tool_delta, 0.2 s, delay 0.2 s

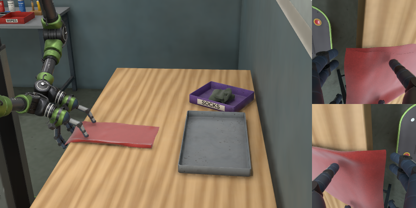R -375 878 1534, 47 88 -7, -87 47 13, 96, tips 0 -57 146, 12 56 147, -12 56 147. L -360 878 1660, 46 88 -6, 88 -47 -12, 96, tips 0 57 146, 12 -56 147, -12 -56 147. Base. Camera 877, -1 43 90, 100 3 0

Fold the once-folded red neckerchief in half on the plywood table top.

R500481494500500500478t500513500i500487500m500488500 L500520495500500500477t500486500i500513500m500514500 B500500500
